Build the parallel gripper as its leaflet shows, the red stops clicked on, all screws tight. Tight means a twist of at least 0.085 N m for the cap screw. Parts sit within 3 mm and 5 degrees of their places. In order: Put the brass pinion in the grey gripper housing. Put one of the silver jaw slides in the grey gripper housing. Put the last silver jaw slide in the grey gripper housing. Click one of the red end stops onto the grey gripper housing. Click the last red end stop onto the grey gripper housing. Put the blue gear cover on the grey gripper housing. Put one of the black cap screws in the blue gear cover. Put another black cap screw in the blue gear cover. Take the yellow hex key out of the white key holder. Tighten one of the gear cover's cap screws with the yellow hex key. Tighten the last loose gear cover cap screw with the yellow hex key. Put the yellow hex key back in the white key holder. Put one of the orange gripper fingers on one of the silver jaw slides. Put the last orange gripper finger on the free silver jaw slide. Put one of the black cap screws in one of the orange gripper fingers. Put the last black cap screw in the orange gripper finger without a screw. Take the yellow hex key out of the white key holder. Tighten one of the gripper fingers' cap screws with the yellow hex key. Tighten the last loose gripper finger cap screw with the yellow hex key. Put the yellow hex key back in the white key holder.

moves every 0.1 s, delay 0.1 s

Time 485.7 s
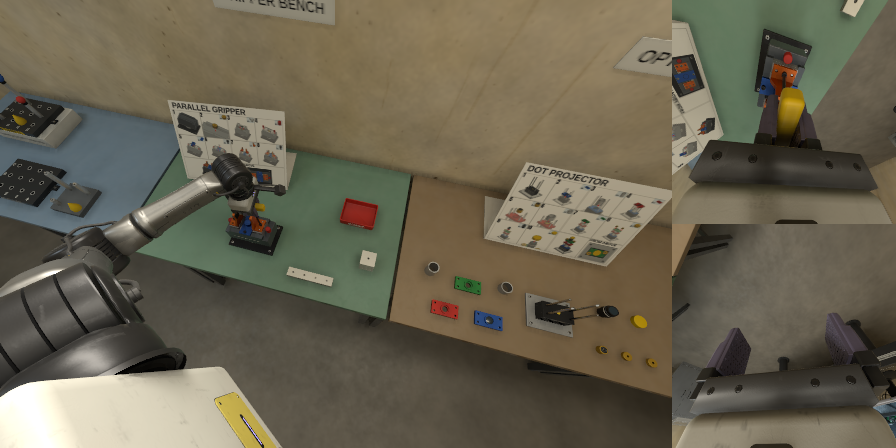C564 R620636193500600500571500430094e601552122 L440681350500600500495500400017e381631293 E545564

L499504500500523500500
L500502500500548500500
L499500500500559500500
L500500500500561500500e488471521
L500500500501561500500
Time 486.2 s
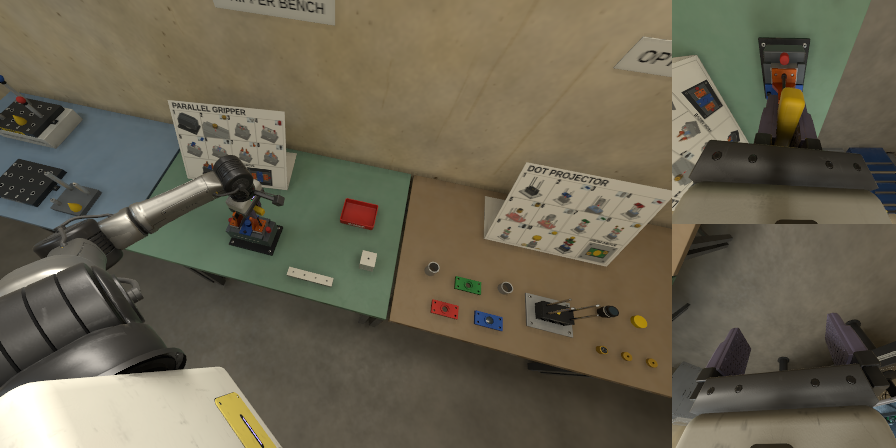C564 R620636193500600500571500430094e601552122 L440682350500600499450500414017e378624298 E545564

L500501500501561500500
L499501500501561500500
L499501500501561500500
L499500500501561500500
L499500501500561500500
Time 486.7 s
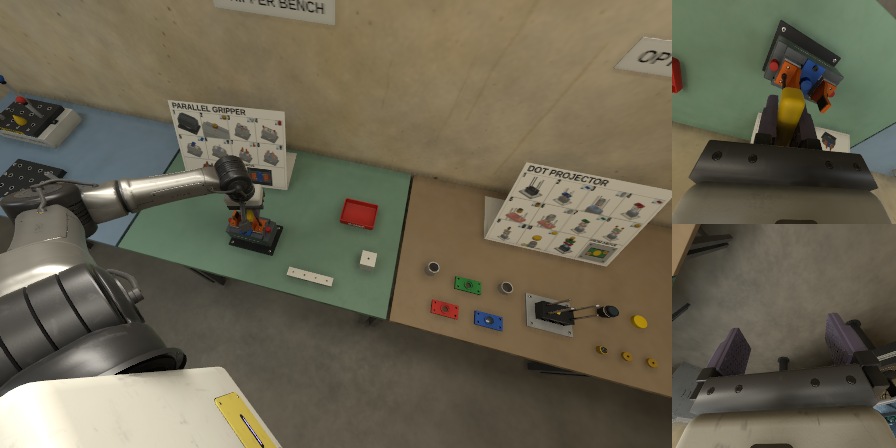C564 R620636193500600500571500430094e601552122 L440682349500600499400500508017e374608309 E545564

L500500501500561500500
L500501501501561500500
L500500501501561499500
L500500502500561499500
L501500502500560500500
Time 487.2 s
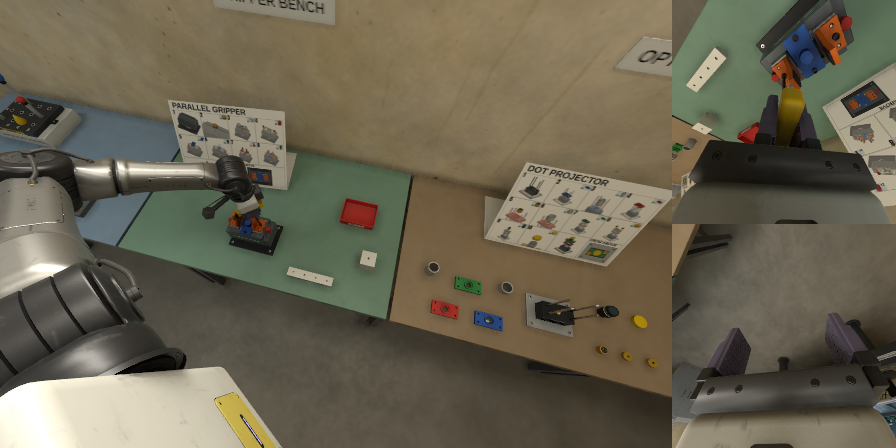C564 R620636193500600500571500430094e601552122 L439682350500600499465500594017e375597317 E545564

L501500501501561500500
L501500501501561499500
L501500501500561499500
L501500501500561500500
L501500501500561500500
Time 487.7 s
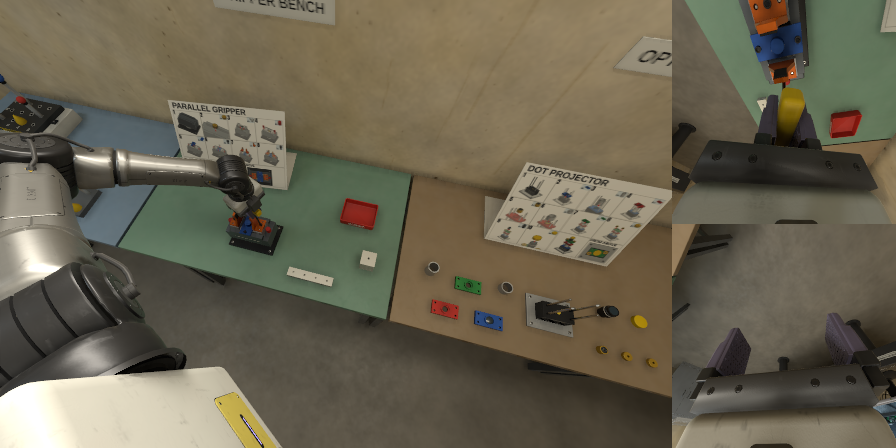C564 R620636193500600500571500430094e601552122 L439683350499600500569501572017e377592321 E545564

L501500501500561499500
L501500501500561499500
L502501500501561500500
L502501500501557500500
L501501500500536500500
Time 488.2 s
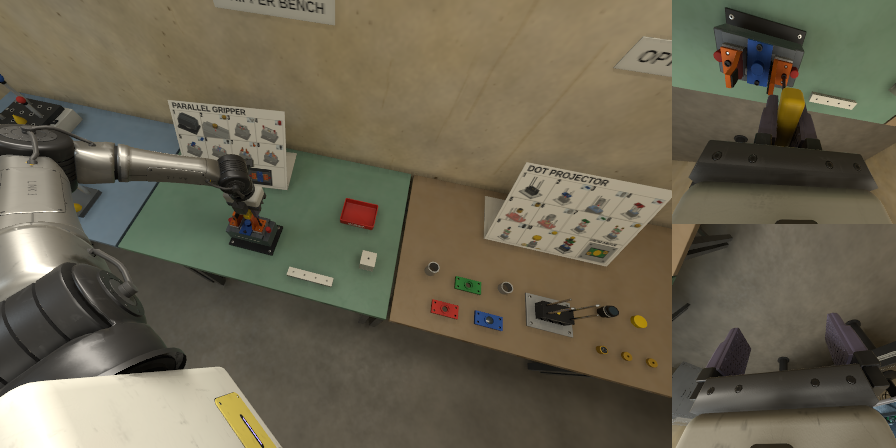C564 R620636193500600500571500430094e601552122 L440683350500600500598500480017e378590323 E545564

hold
L500500500501502500500
hold
hold
L500497500
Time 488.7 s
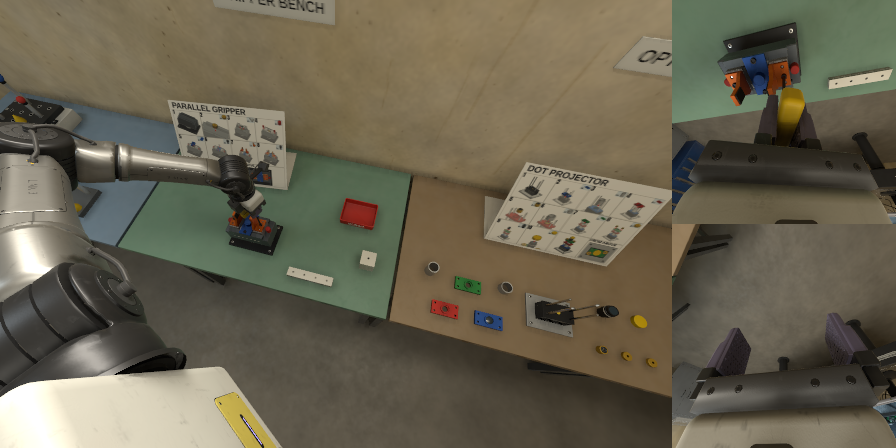C564 R620636193500600500571500430094e601552122 L440683350500600500580501440017e379590323 E545564

L500495500500496500500
L500495501500475500500
L499498501500452499500e497501497
L499500500500441499500
L499500499500440500500
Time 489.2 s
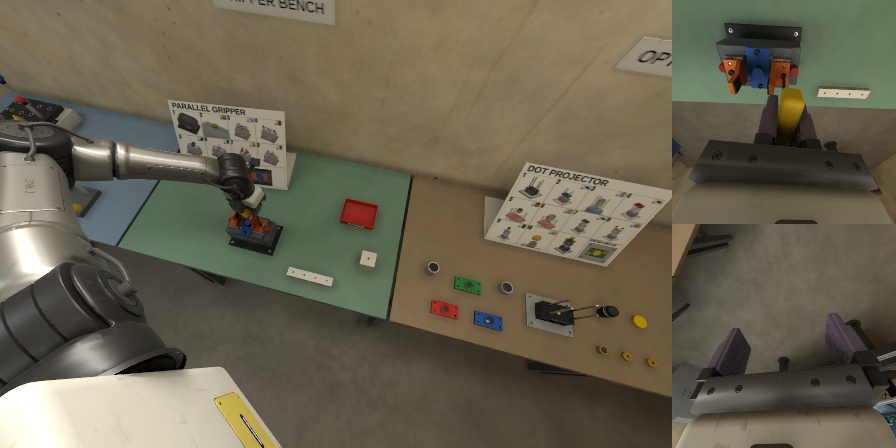C564 R620636193500600500571500430094e601552122 L440681350500600501593501462017e378589323 E545564

L500500500500440500500
L499500500500439500500
L499500499500439500500
L499500500500439500500
L499500499500439500500
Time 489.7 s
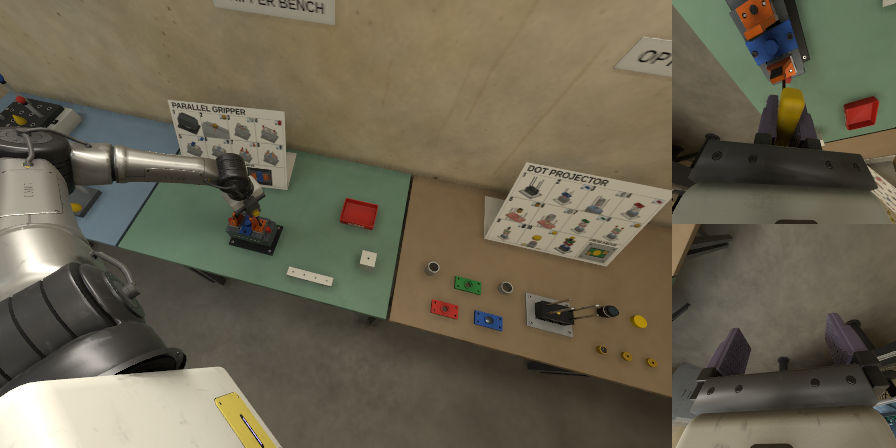C564 R620636193500600500571500430094e601552122 L440681350500600500575500566017e377590321 E545564

L499500499500439500500e497508494
L500500499500439500500
L501500499500439500500
L501499500500439500500
L501500499500439500500
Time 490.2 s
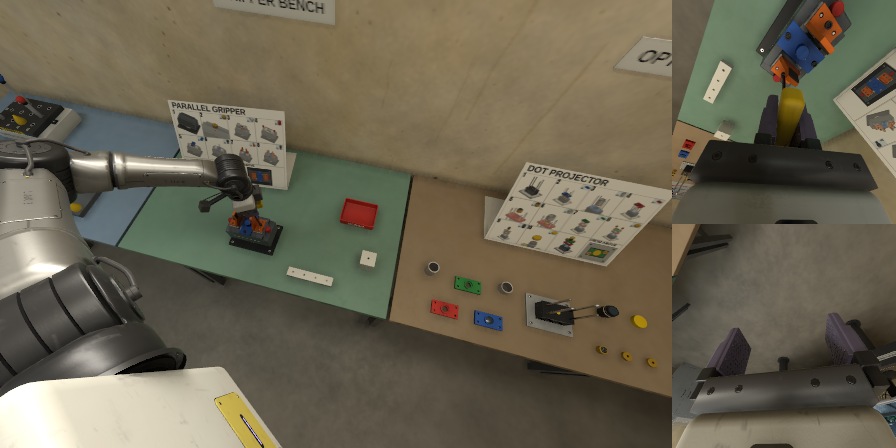C564 R620636193500600500571500430094e601552122 L439681350500600500462500593017e375594318 E545564

L500500499500439500500e497519487
L501500499500439500500
L501500500500439500500
L501500500500440501500
L501500500500439501500
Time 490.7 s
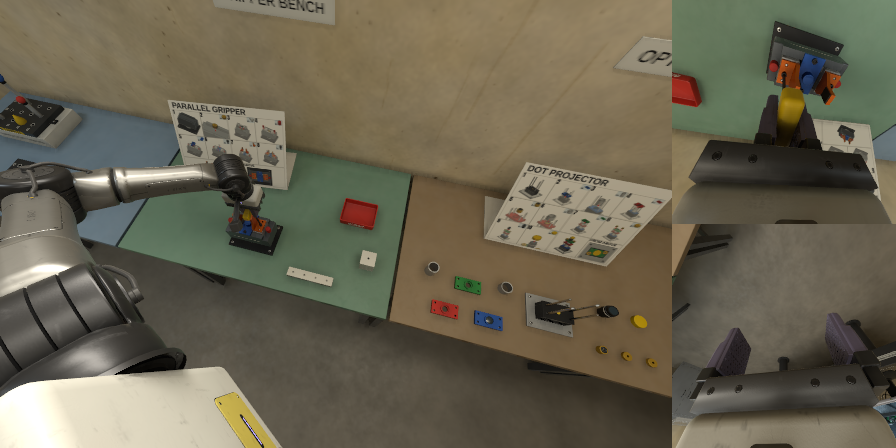C564 R620636193500600500571500430094e601552122 L439681349501600500400501506017e374604312 E545564

L501501500500439500500
L501500501500439500500
L500500501500439500500
L500500501501439501500
L500501501500444501500
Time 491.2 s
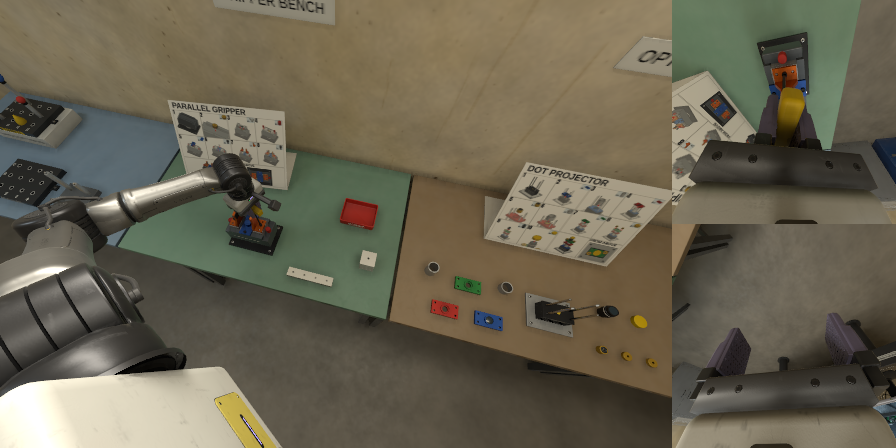C564 R620636193500600500571500430094e601552122 L440681350501600500452500412017e376618302 E545564

L501503501500464500500
L500506500500491500500
L500505500500523500500
L500502500500547500500
L500501499500559500500
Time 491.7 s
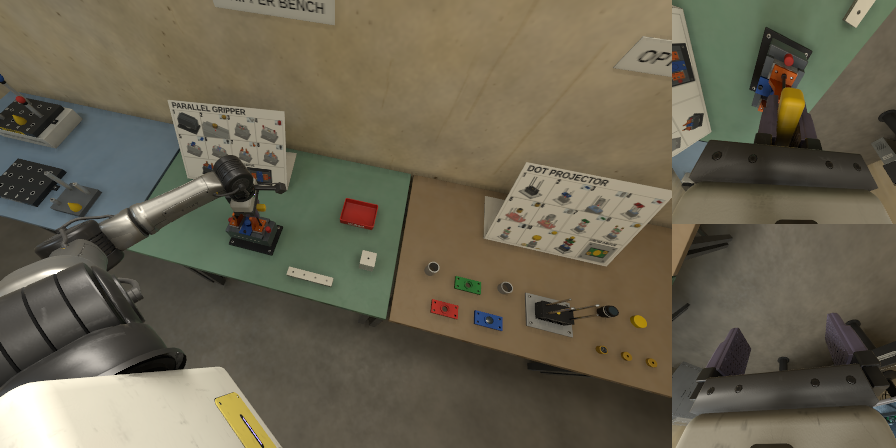C564 R620636192500600500571500430094e601552122 L440683350500600500498500400017e378625297 E545564

L500501499501561500500
L499501499501562500500
L499501499500561500500
L499501500500561500500
L499501500500561500500
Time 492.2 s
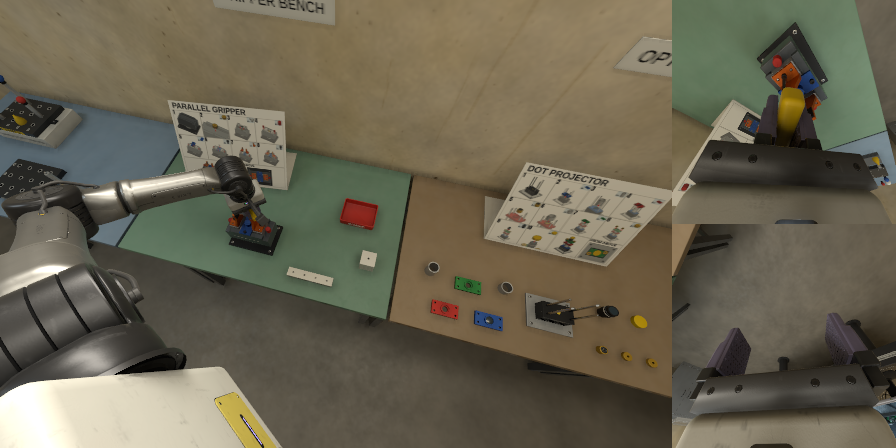C564 R620636193500600500571500430094e601552122 L440683349500600500406500465017e375609309 E545564

L499501500501561500500
L500501500501561500500
L500501501500561500500
L500501501500560500500
L500501501501560500500
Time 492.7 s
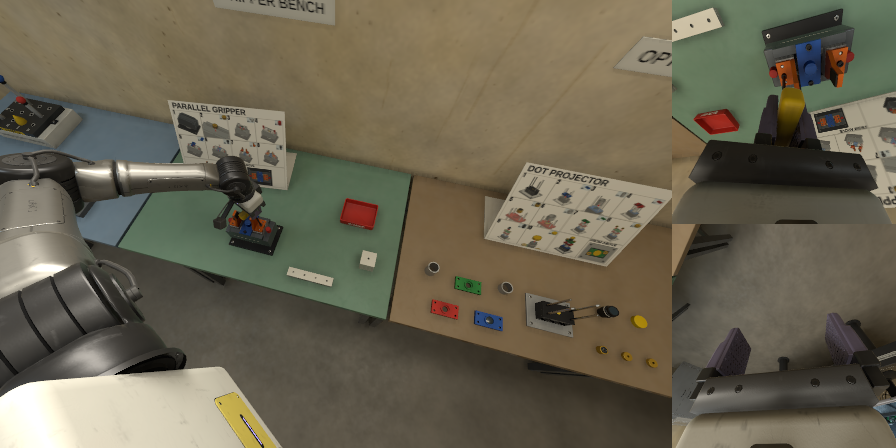C564 R620636193500600500571500430094e601552122 L440683349500600499428500569017e376598317 E545564

L500501501501561499500
L500501501500561499500
L501501501500561500500
L501501501501561500500
L501501501500561500500
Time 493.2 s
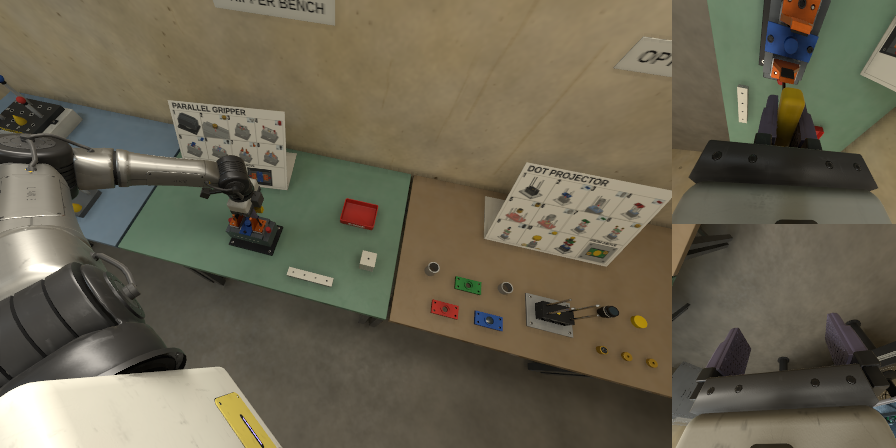C564 R620636193500600500571500430094e601552122 L439683350499600500531501595017e377592321 E545564

L501501501500561500500
L501501500500561500500
L501501500500561499500
L501501500500561500500
L502502500500561500500
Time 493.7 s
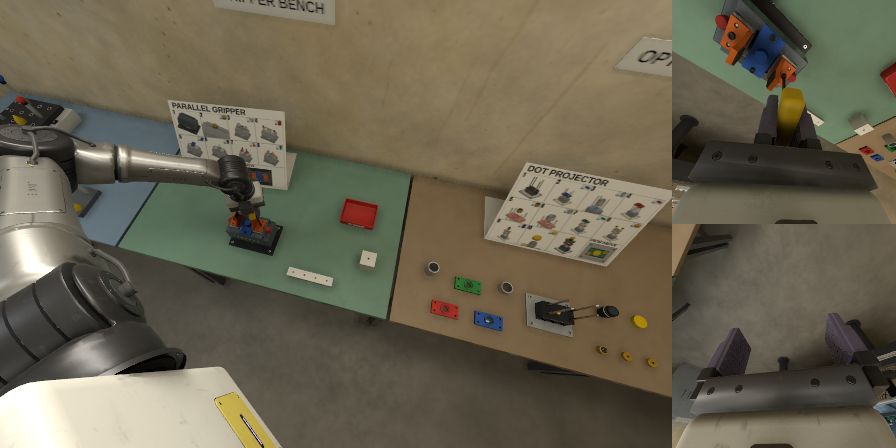C564 R620636193500600500571500430094e601552122 L440683350500600500599500513017e378590323 E545564

L502502500500557500500
L501502500500536500500
hold
L500501499501502499500
hold
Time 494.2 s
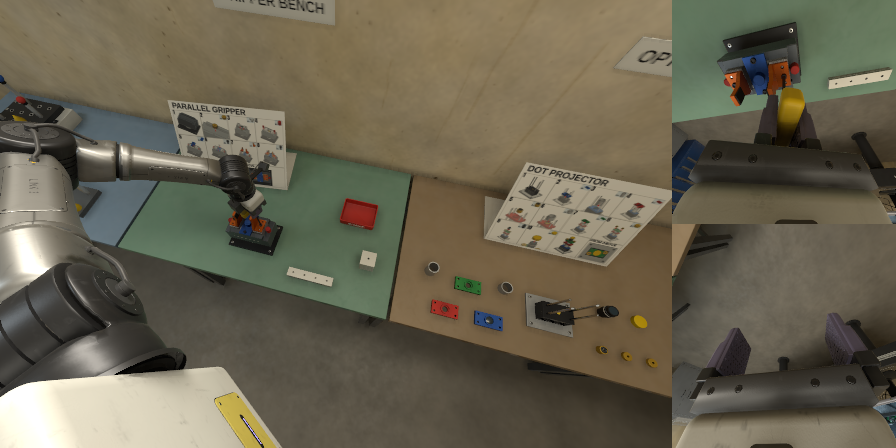C564 R620636193500600500571500430094e601552122 L440683350499600500580500441017e379589324 E545564

L501502500500500500500
hold
hold
L500498499
L500495499501495499500
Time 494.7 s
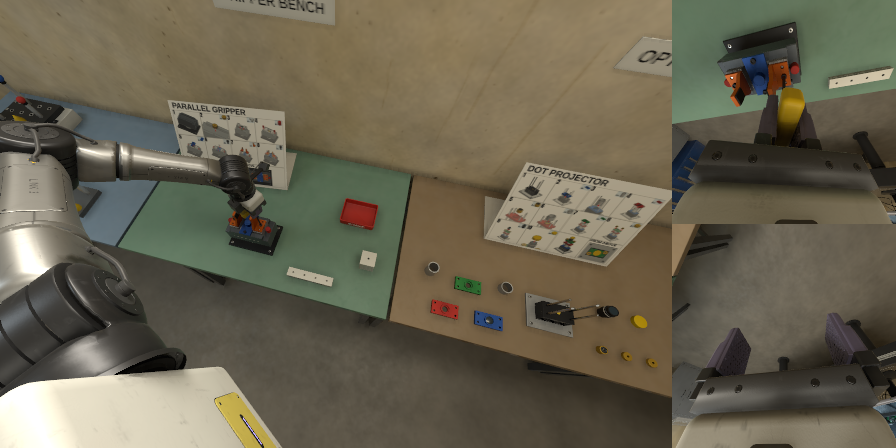C564 R620636193500600500571500430094e601552122 L440683350499600500580500440017e379589324 E545564

L500495500500475500500
L500497501500452500500
L500499501500441500500
L499500500500439500500e497504496
L498500500500439500500
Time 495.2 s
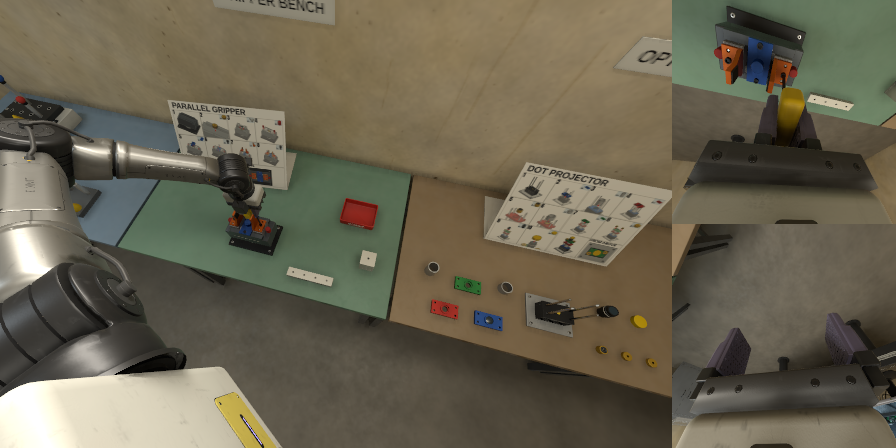C564 R620636193500600500571500430094e601552122 L440681350500600500600500494017e378588323 E545564

L498500499500439500500
L499500500500439500500
L500500499500439500500
L500500499500439500500
L500500500501439500500
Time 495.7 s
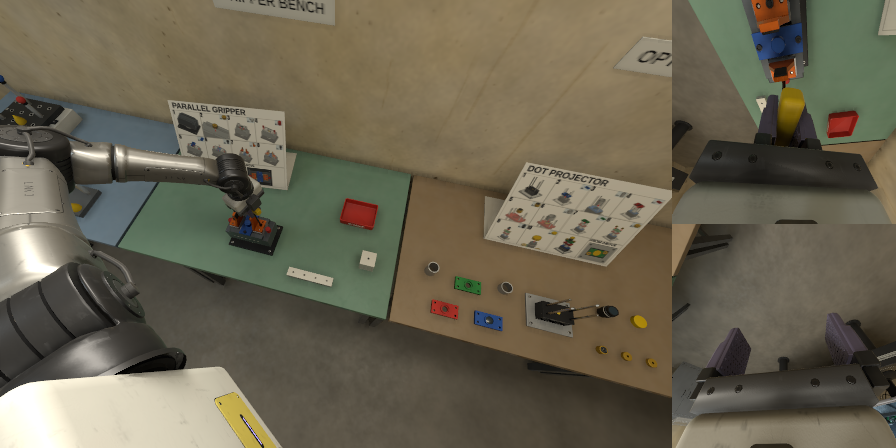C564 R620636193500600500571500430094e601552122 L439681350499600500558501581017e377590322 E545564

L499500500500439500500
L500500499500439500500e497508494
L500500499500439500500
L501500499500439500500
L501500500500440500500
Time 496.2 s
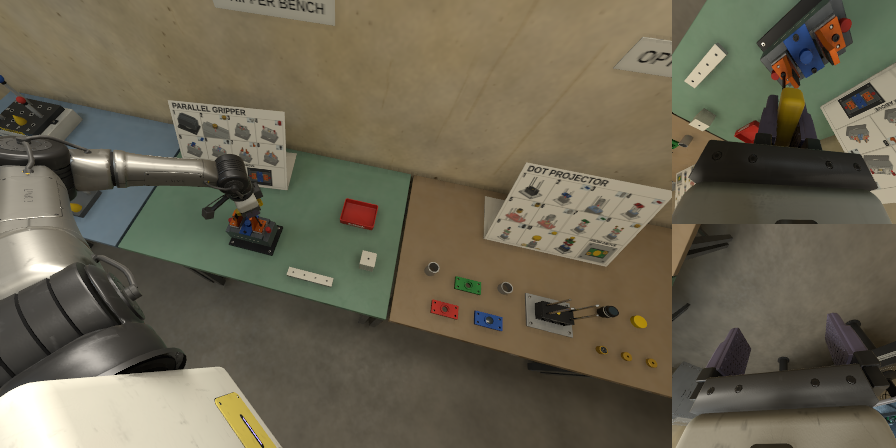C564 R620636192500600500571500430094e601552122 L439682349500600499442500581017e376593319 E545564

L501500500500439500500
L501500499500439501500e497518488
L501500500500439501500
L501500500500439500500
L501500501501439500500
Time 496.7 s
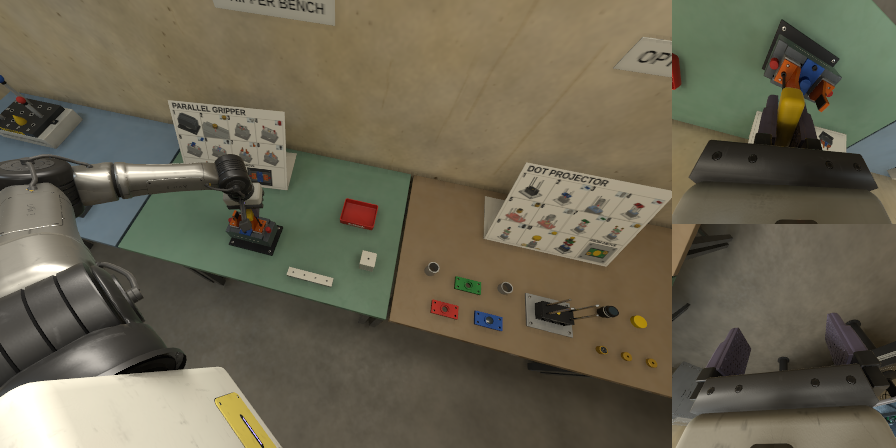C564 R620636193500600500571500430094e601552122 L439681349500600499401500483017e374601314 E545564

L501500501501440500500
L501500500500439500500
L501500500500439500500
L500501501500443500500
L500504501500464500500
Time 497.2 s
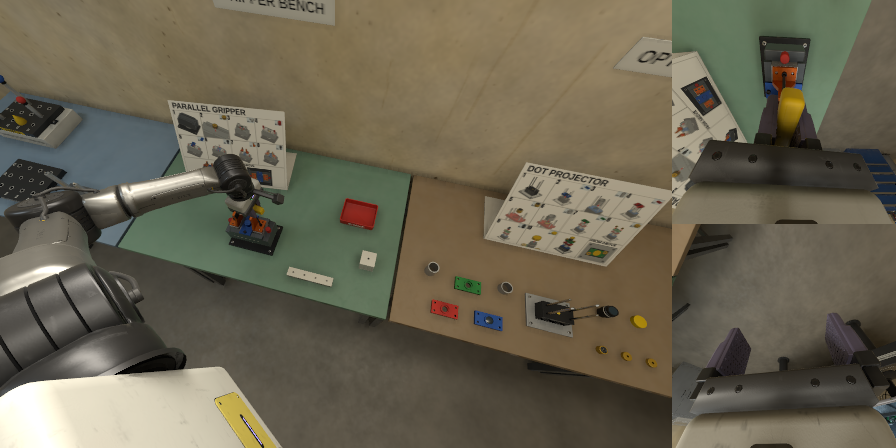C564 R620636193500600500571500430094e601552122 L440681349500600500472500404017e375614304 E545564

L500506500500491500500
L500504500500523500500
L500501500500547500500
L500501499500559500500
L500501499501561500500
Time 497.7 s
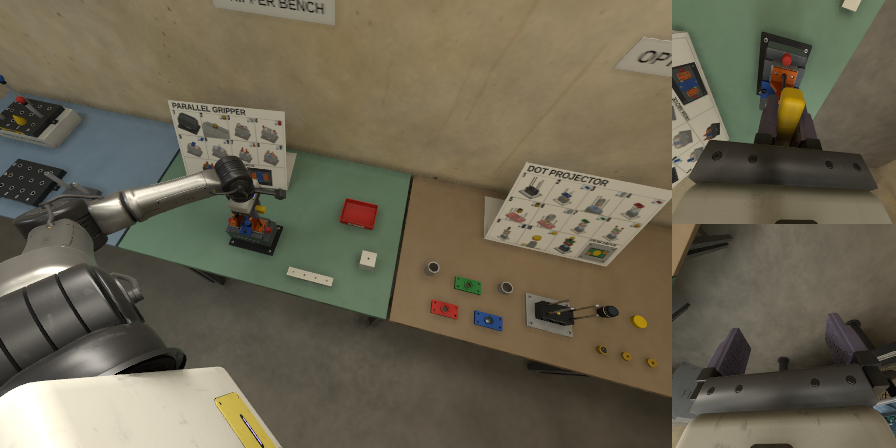C564 R620636193500600500571500430094e601552123 L440683350500600500480500402017e375615305 E545564

L500501499501561500500
L500501499500561500500
L499501500500561500500
L499501500500561500500
L499501500501561500500
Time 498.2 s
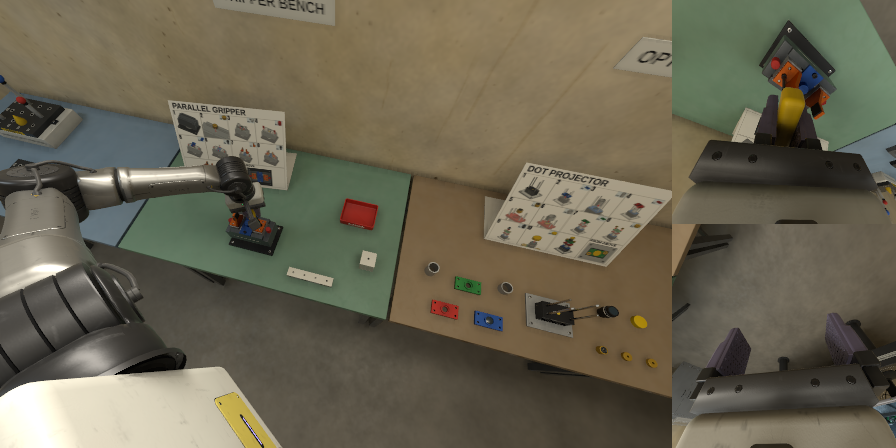C564 R620636193500600500571500430094e601552122 L440683349500600499401500487017e375602314 E545564

L499501500501561500500
L499501500500561500500
L500501501500560500500
L500501501500560500500
L500501501501561500500
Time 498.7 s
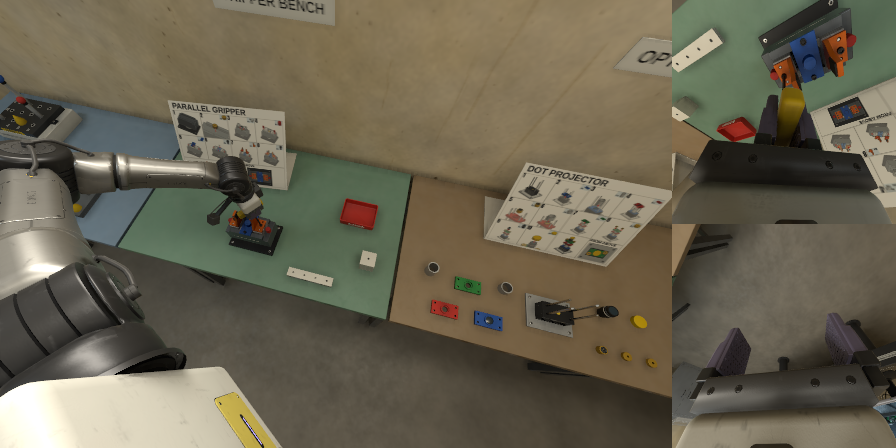C564 R620636193500600500571500430094e601552122 L439683349500600499445501583017e376594319 E545564

L500501501501561500500
L500501501500561500500
L500501501500561500500
L501501500500561500500
L501501500501561500500
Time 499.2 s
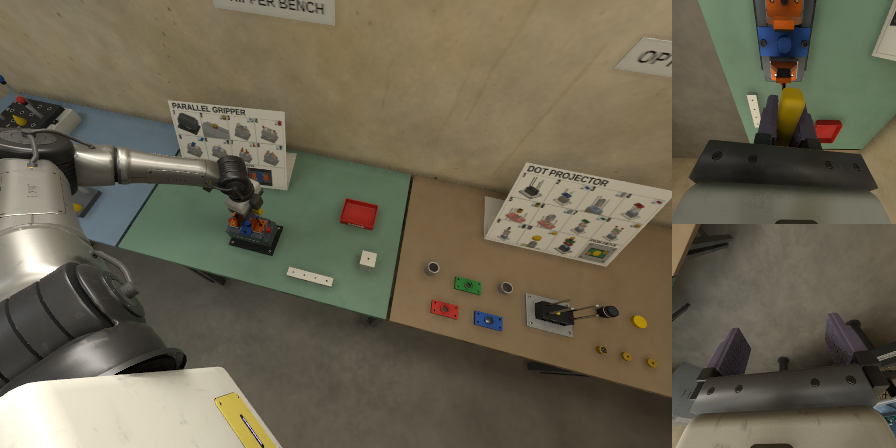C564 R620636193500600500571500430094e601552122 L439683350500600500541501591017e378591322 E545564

L501501500500561500500
L501501500500561500500
L501501500500561500500
L501501500500561500500
L501501500500557500500
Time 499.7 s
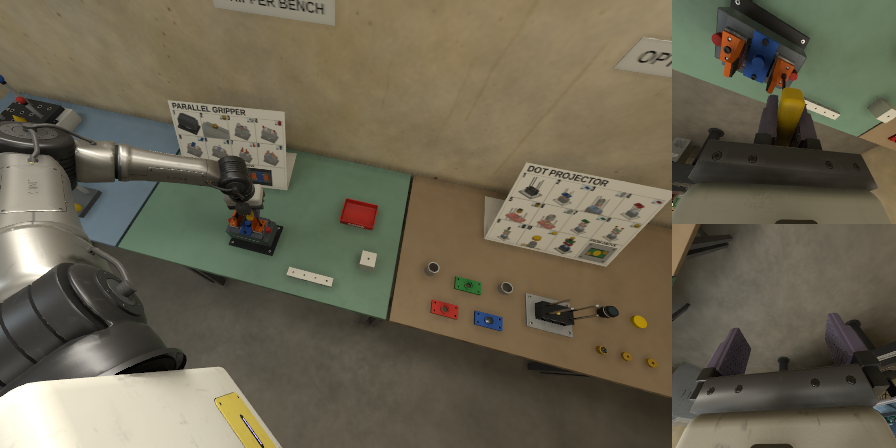C564 R620636193500600500571500430094e601552122 L440683350500600500600500491017e379589323 E545564

L501501500500536500500
L501501500500514500500
hold
hold
L500498500
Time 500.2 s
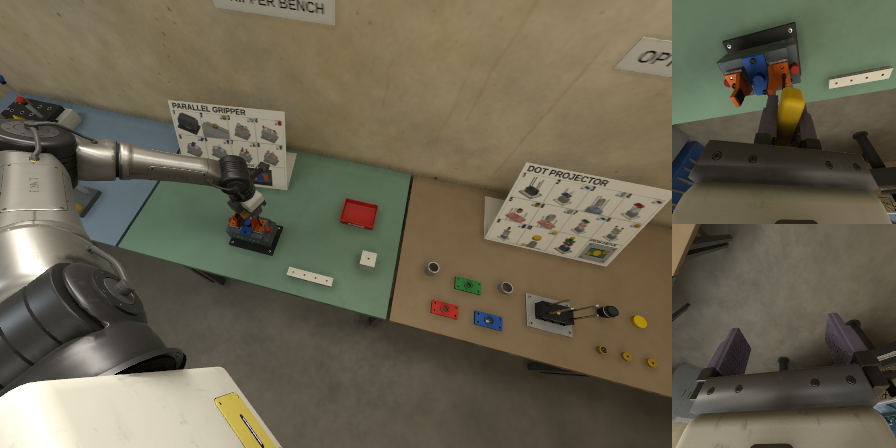C564 R620636193500600500571500430094e601552122 L440683350500600500580500440017e379589324 E545564

L500495500501495500500
L500495500500474500500
L499498500500452500500
L499500500500441500500
L499500500500439500500
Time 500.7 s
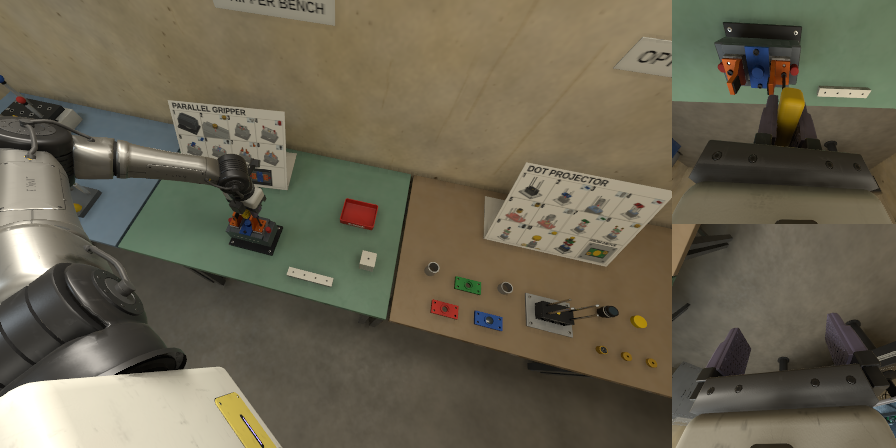C564 R620636193500600500571500430094e601552122 L440682350500600500596500472017e379588324 E545564

L499500500500439500500
L500499500500439500500
L500500499500440500500e497505496
L500500500500440500500
L499500499500439500500
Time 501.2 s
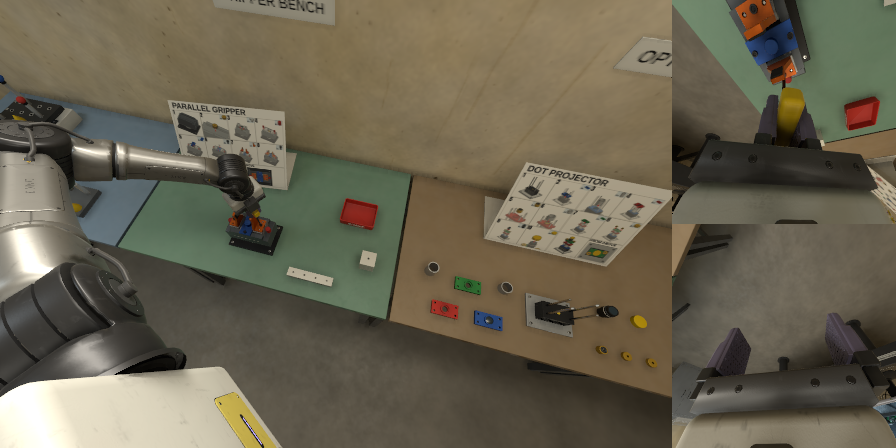C564 R620636193500600500571500430094e601552122 L440682350500600500567500574017e378589323 E545564

L500499500501439500500
L500500499500439500500
L500501499500439500500
L500500499500439500500
L501499500500439500500
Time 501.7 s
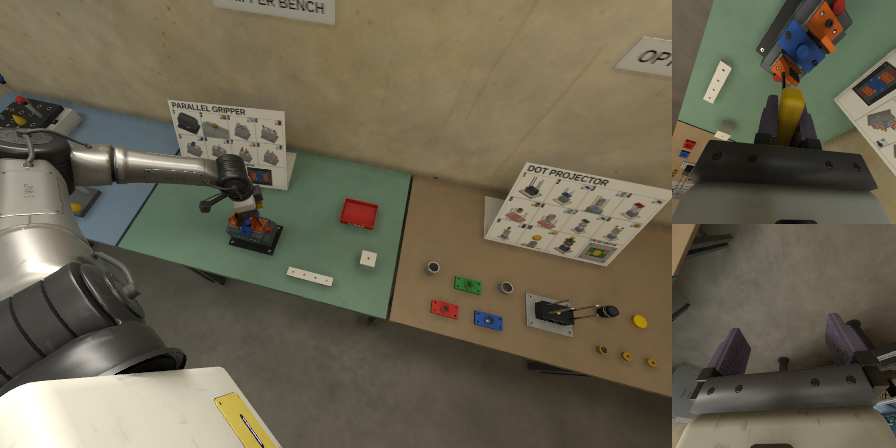C564 R620636193500600500571500430094e601552122 L439682350500600500462500593017e377591321 E545564

L501500500500439500500
L501500500500439500500e497512492
L500500499500439500500
L500500500500439500500
L501500501500439501500
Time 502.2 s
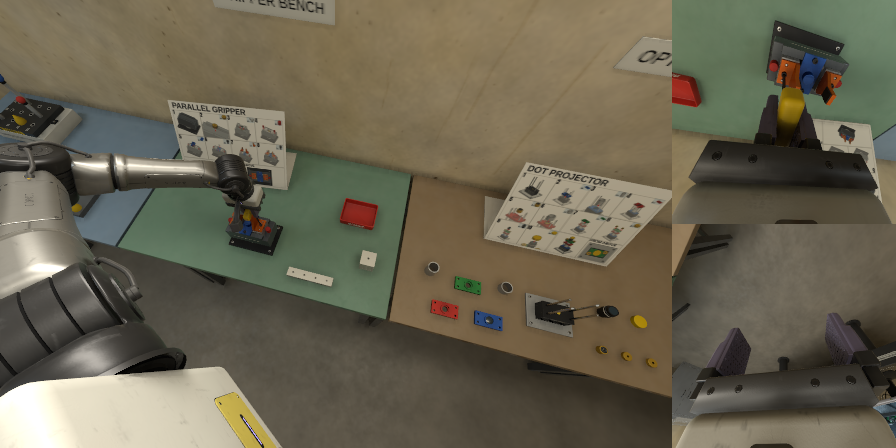C564 R620636193500600500571500430094e601552122 L439682349501600500400501506017e375596318 E545564

L501500501500439500500
L501500500500439500500
L500500500500439500500
L501500500500439500500
L500501500500443500500
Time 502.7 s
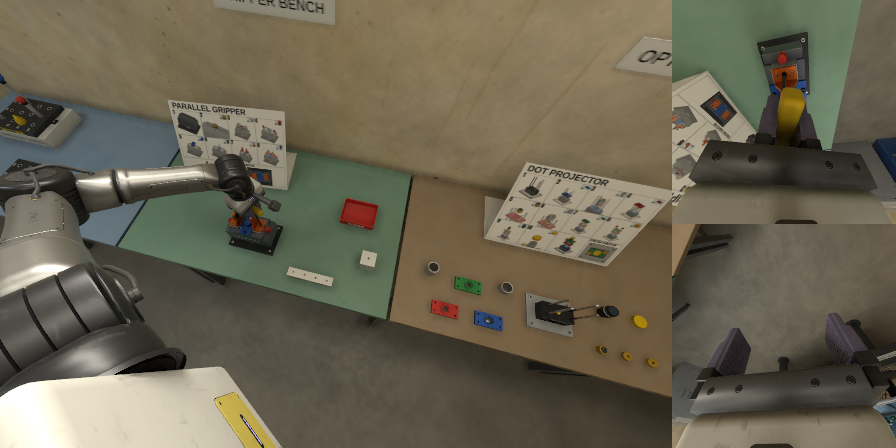C564 R620636193500600500571500430094e601552122 L440681350501600500452500412017e374605311 E545564

L500504501500464501500
L500506501500491501500
L501504500500523500500
L500501499500547499500
L500501499500559499500
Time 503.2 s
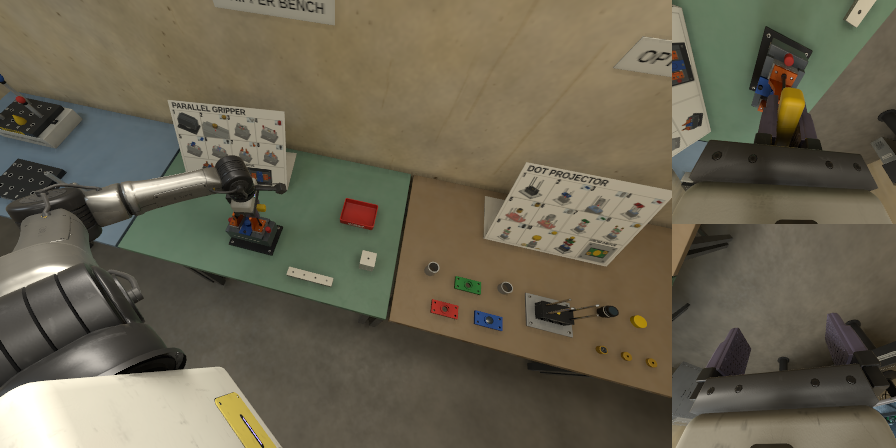C564 R620636193500600500571500430094e601552122 L440683350500600500490500401017e375611308 E545564

L500501499500561500500
L500501499501561500500
L500501499501561500500
L500501499500561500500
L500501500500561500500
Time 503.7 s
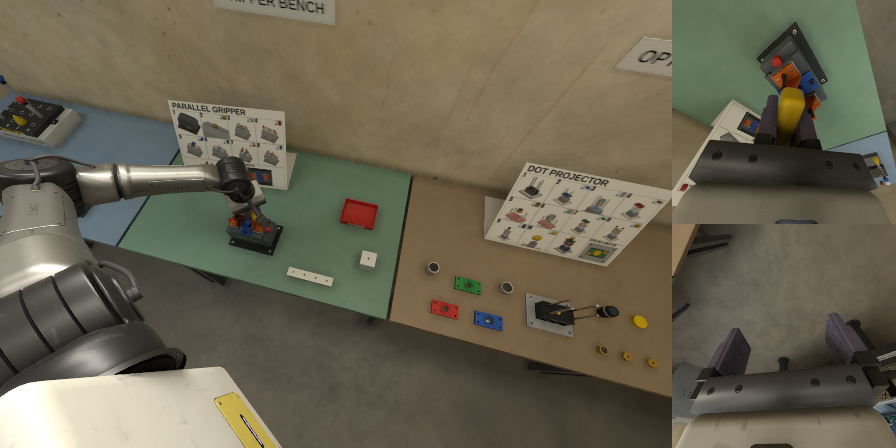C564 R620636193500600500571500430094e601552122 L440683349500600500406500465017e375599316 E545564

L499501500500561500500
L499501500500561500500
L500501501500561500500
L500501501500561500500
L500501501500561500500
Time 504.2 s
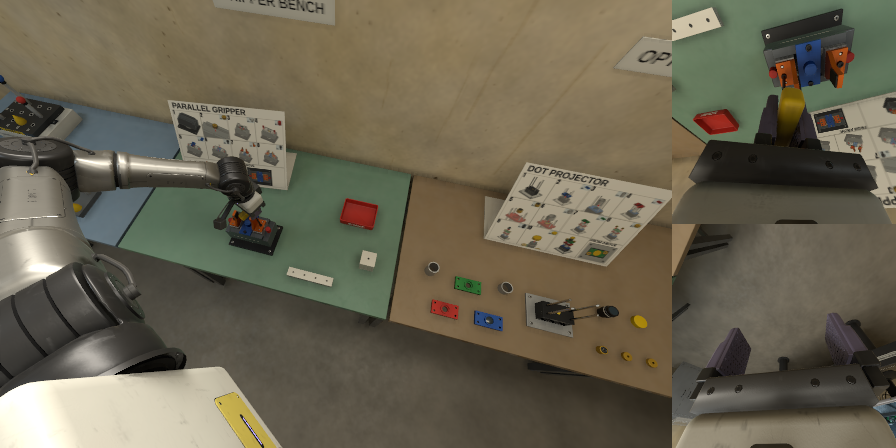C564 R620636193500600500571500430094e601552122 L439683349499600500428500569017e377593320 E545564

L500501501500561499500
L500501501500561499500
L501501501500561500500
L501501501500561500500
L501501500500561500500
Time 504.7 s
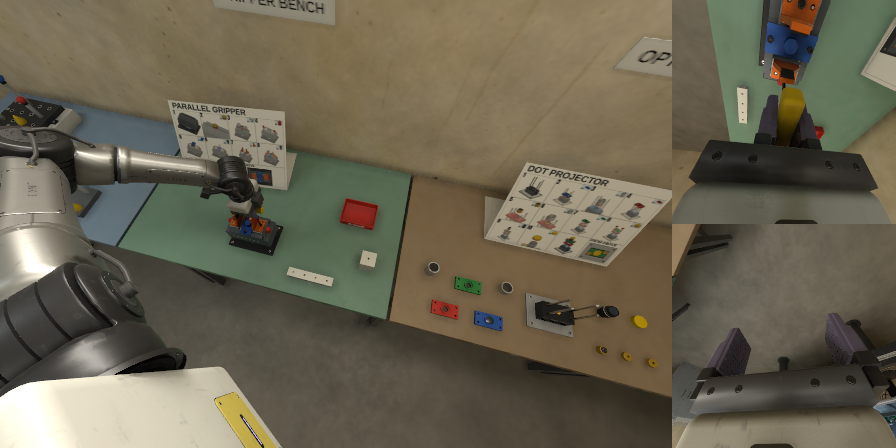C564 R620636193500600500571500430094e601552122 L439683350499600500531501595017e378591322 E545564

L501501500500561499500
L501501500500561499500
L501501500500561500500
L502501500500561500500
L502501500500561500500
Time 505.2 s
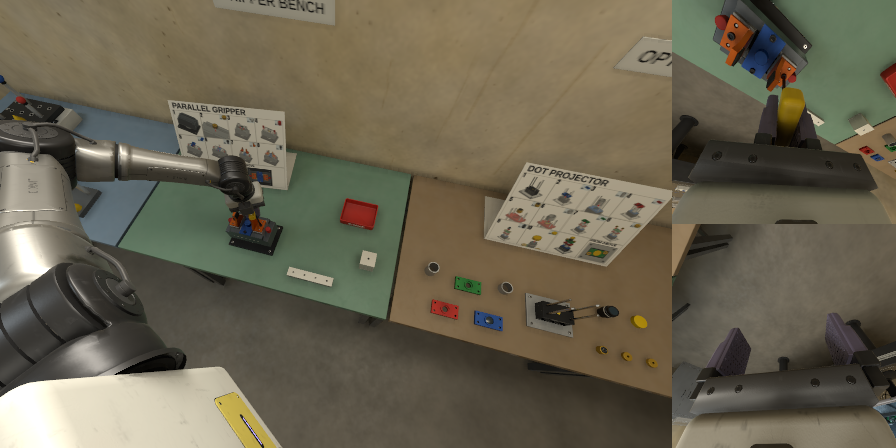C564 R620636193500600500571500430094e601552122 L440683350500600500597500524017e379589324 E545564

L501501500500557500500
L501501499500536499500
L501501500500514500500
hold
hold
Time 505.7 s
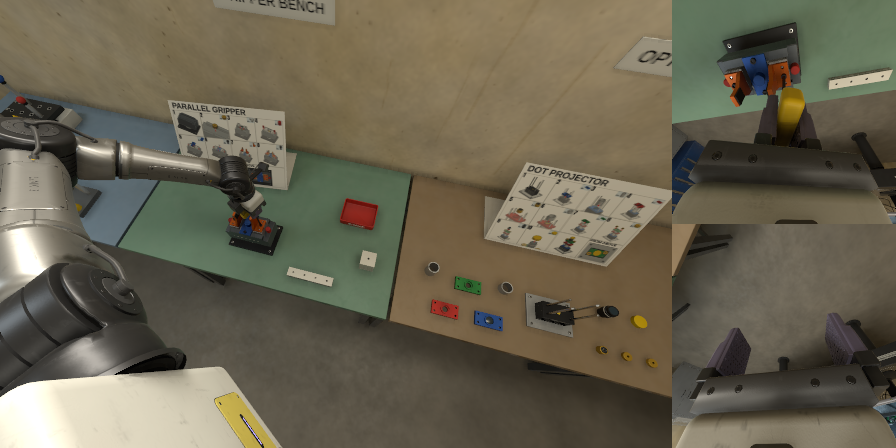C564 R620636193500600500571500430094e601552122 L440683350500600500580500440017e379589324 E545564

L500498500
L500495500500495499500
L500495500500474499500
L499498500500452500500
L499500500500441500500
